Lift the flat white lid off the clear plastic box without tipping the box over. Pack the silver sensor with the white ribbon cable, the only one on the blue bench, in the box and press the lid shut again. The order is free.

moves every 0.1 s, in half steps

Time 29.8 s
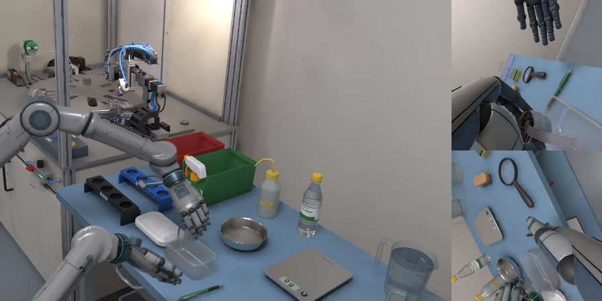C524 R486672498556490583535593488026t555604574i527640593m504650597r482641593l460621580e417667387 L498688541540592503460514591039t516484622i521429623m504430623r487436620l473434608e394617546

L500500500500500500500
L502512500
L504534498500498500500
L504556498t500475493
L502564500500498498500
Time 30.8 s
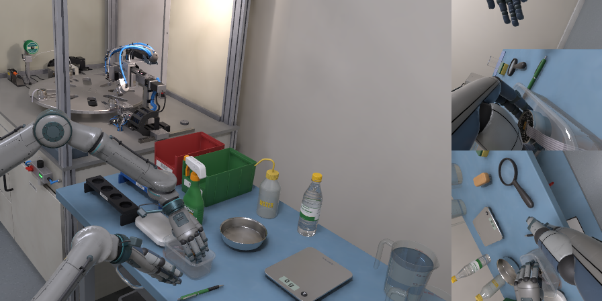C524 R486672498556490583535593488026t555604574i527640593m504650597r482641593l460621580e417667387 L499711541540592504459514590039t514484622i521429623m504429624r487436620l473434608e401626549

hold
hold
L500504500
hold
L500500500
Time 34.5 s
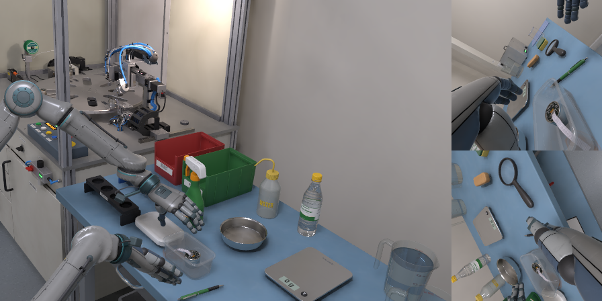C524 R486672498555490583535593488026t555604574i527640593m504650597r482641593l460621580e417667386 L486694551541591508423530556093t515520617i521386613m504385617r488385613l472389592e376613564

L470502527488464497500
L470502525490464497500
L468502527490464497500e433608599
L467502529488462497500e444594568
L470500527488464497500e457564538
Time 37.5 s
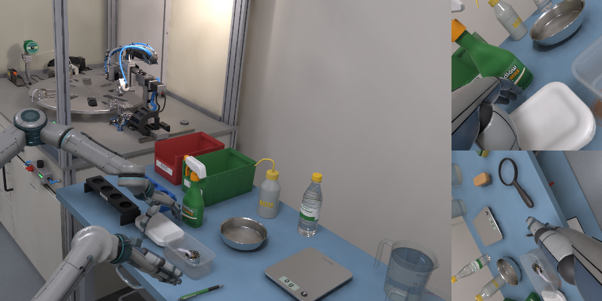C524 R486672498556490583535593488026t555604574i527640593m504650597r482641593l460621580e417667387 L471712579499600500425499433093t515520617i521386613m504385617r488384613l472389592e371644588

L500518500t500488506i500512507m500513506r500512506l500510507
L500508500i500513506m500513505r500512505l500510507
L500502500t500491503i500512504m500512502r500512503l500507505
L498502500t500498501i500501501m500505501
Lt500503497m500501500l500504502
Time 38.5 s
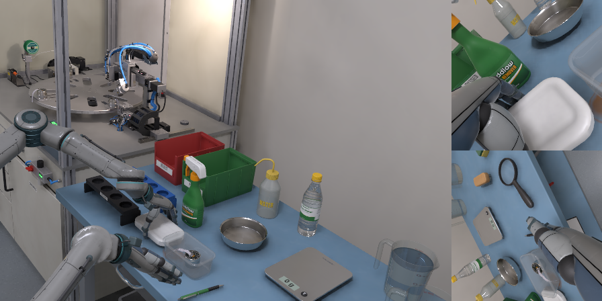C524 R486672498556490583535593488026t555604574i527640593m504650597r482641593l460621580e417667386 L471715579500600500425500433093t516509622i521399620m503401623r488401620l472403601e371644588

L502452500m501515499
L500428500t499466501i500519503m501513499
L500420498
L511424485
L523442470
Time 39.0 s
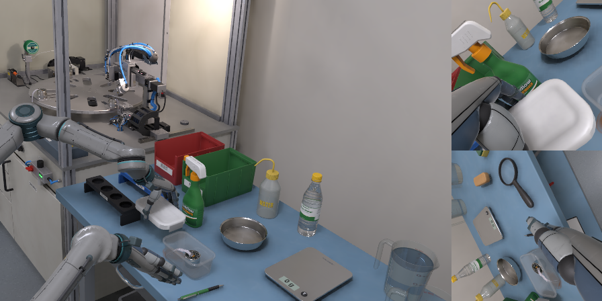C524 R486672498556490583535593488026t555604574i527640593m504650597r482641593l460621580e417667386 L472697577500600500425500433093t516510622i521401620m504403623r488402620l472408603e370639587

L541470446
L557490424
L564500415
L564500413e573494443
L553500427e559500450
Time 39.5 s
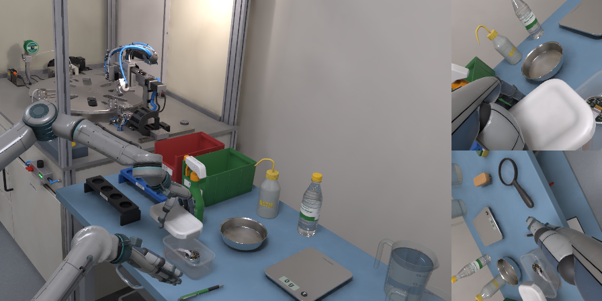C524 R486672498556490583535593488026t555604574i527640593m504650597r482641593l460621580e417667387 L486693558499600500425499433093t516510622i521401620m504403623r488402620l472408603e387633573

L541500442
L523500468
hold
Lt499465501i499516503m500512500
hold
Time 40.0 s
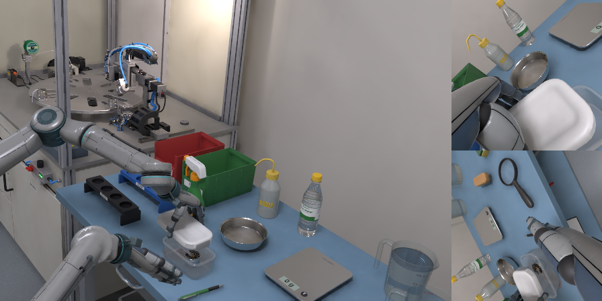C524 R486672498556490583535593488026t555604574i527640593m504650597r482641593l460621580e417667387 L492693550499600500425500433093t515510622i521401620m504403623r488402620l472408603e393632567

hold
hold
L504506478501500486500
L508512459499498472500
L506518459499498474500
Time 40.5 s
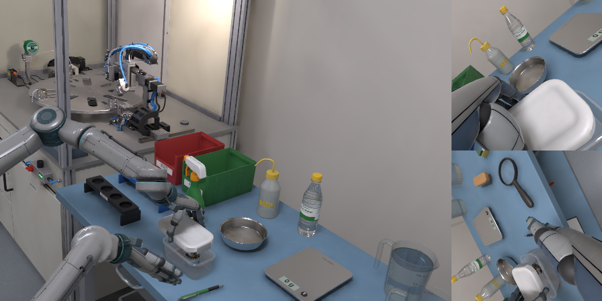C524 R486672498556490583535593488026t555604574i527640593m504650597r482641593l460621580e417667386 L493694546509600500426507433093t515510622i521400620m503403623r488402620l472408603e393633568

L505524473500500482500
L503528488
L502526498500500498500
L506516503
L511506507
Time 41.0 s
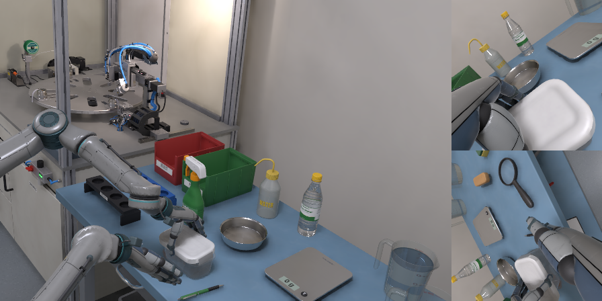C524 R486672498556490583535593488026t555604574i527640593m504650597r482641593l460621580e417667386 L495701542518598501427513433093t515510622i521400620m503403623r488402620l472408603e394635568

L513502505
L512504501498500504500
L510506499499500506500
L510508499497500508500
L508510501496500517500
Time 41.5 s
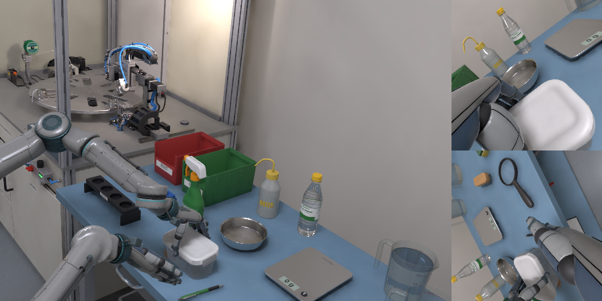C524 R486672498556490583535593488026t555604574i527640593m504650597r482641593l460621580e417667387 L498702543513599499427509433093t514510622i521400620m503403623r488402620l472408603e397636566

L508512501494500521500
L506512499495500515500
L502510500
hold
hold
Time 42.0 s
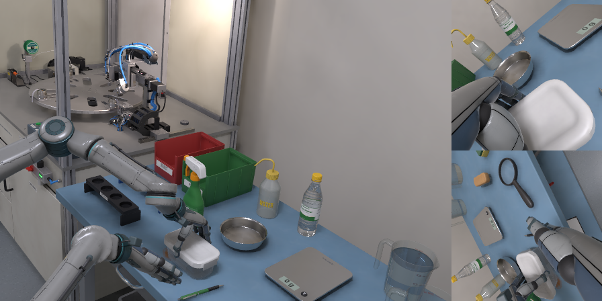C524 R486672498556490583535593488026t555604574i527640593m504650597r482641593l460621580e417667387 L498704543503600496426500433093t514510622i521400620m503403623r488402620l472408603e400638563

hold
L500512500
L500520500
L500526500
L500532500
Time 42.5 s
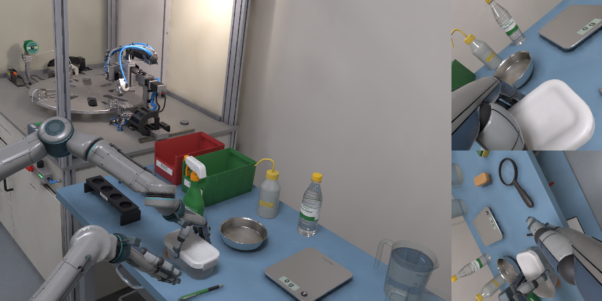C524 R485671498556490583535593488026t555604574i527640593m504650597r482641593l460621580e417667387 L498705543504600497426501432093t514510622i521400620m503403623r488401620l472408603e400638563

hold
L500532502t502466501i500520503
hold
hold
L500522502
L500512500
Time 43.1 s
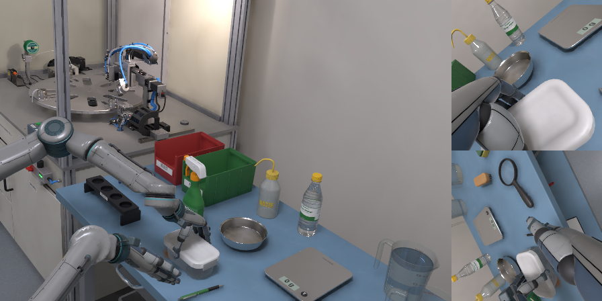C524 R485672498556490583535593488026t555604574i527640593m504650597r482641593l460621580e417667386 L498705543504600497426501432093t515509622i521400620m503403623r488401620l472408603e400638563

L500502500
L500494500
L500492500
hold
hold
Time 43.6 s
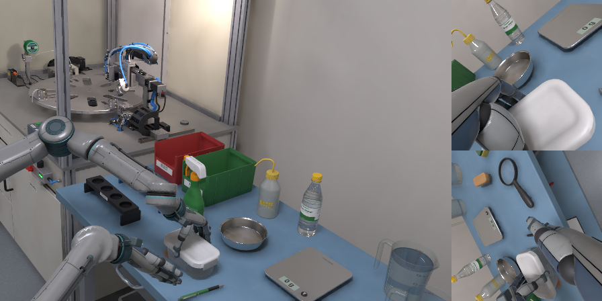C524 R486672498556490583535593488026t555604574i527640593m504650597r482641593l460621580e417667386 L498704543503600496426500433093t515510622i521401620m503403623r488402620l472408603e399637563

hold
L500502500
L500506500t500475502i499514503m501509500r500502500
Lt500492501i500505501m500503500r500501500
Lt500501500i500499499m500499500r500499500l500499500
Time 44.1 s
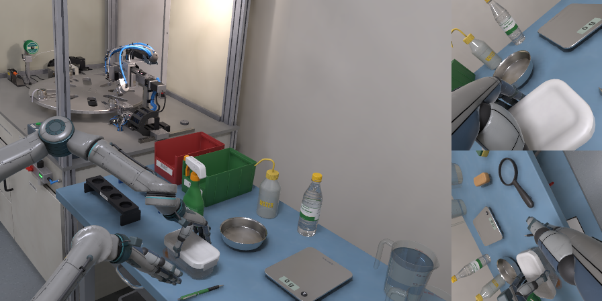C524 R486672498556490583535593488026t555604574i527640593m504650597r482641593l460621580e417667387 L498704543503600496426500432093t516510622i521400620m504402623r488401620l472408603e400638563

Lt500503499i500497498m500497500r500500501l500497499
Lt500505498i500494497m500495500r500494500
Lt498508496i500490495m500486497r500488496l498482489
Lt499506497i500493497m500488497r500487495l499486491
Lt500502499i500497499m501493497r500493497l500490493
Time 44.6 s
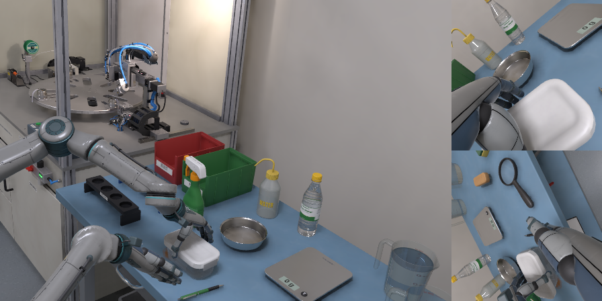C524 R486672498556490583535593488026t555604574i527640593m504650597r482641593l460621580e417667386 L498704543503600496426500432093t515518618i521390615m503390621r488390617l471394596e400638563

L500496500t500501499i500496498m501495496r500494496l501495496
L500478500t498502499
L498456500r500497498
L487442495504498496500t500501499
L473434489507498491500t502500499
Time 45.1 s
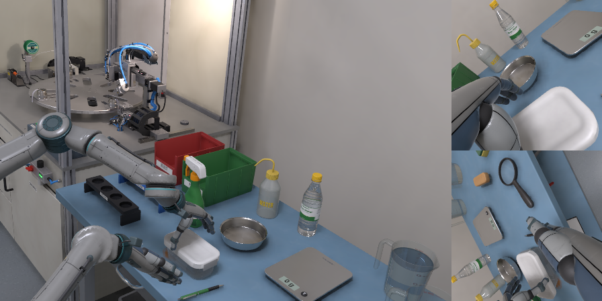C524 R486672498556490583535593488026t555604574i527640593m504650597r482641593l460621580e417667386 L497696542504600497427501432093t513520617i521387613m504385617r487384613l472389591e397634563

L448436479512498483500
L431442471518498476500
L423446469520496474500e447456515
L425448471518496474500
L435456474516496476500
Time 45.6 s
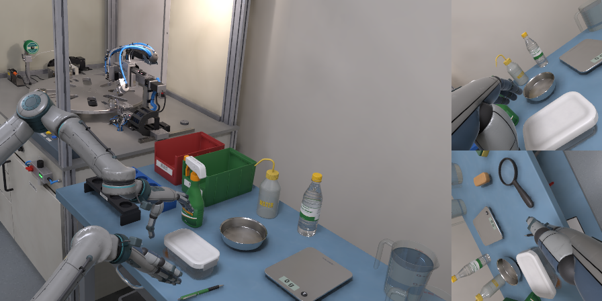C524 R486672498555490583535593488026t555604574i527640593m504650597r482641593l460621580e417667386 L480680536526596512432527432093t515520616i521386613m504385617r487384613l472389591e384622567

L448466479514498483500
L471482487507498491500
hold
L500502500
hold
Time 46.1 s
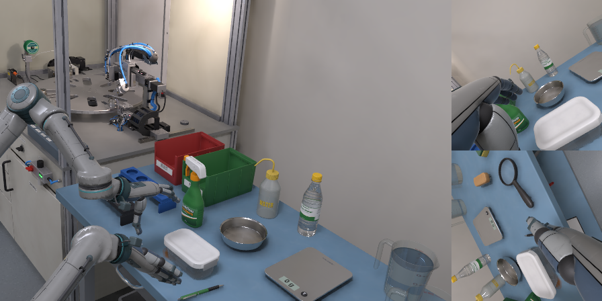C524 R486672498556490583535593488026t555604574i527640593m504650597r482641593l460621580e417667386 L473675533534592518436537433093t515520616i521386613m504385617r487384613l472389591e379617566

hold
hold
hold
hold
hold
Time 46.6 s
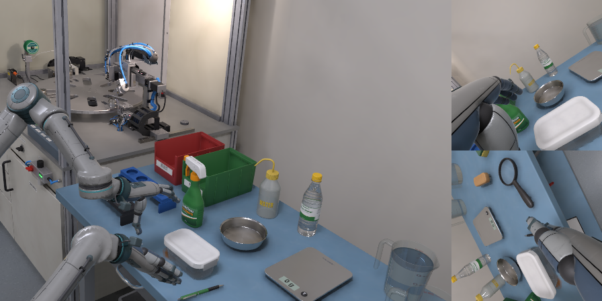C524 R486672498556490583535593488026t555604574i527640593m504650597r482641593l460621580e417667386 L473675533534592518436537433093t515520616i521386613m504385617r487384613l472389591e379617566

hold
hold
hold
hold
hold
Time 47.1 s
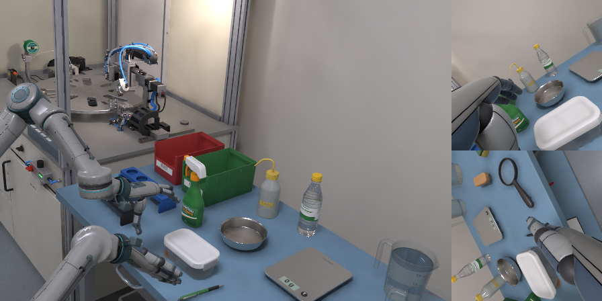C524 R486672498556490583535593488026t555604574i527640593m504650597r482641593l460621580e417667386 L473675533534592518436537433093t515520616i521386613m504385617r487384613l472389591e379617566

done
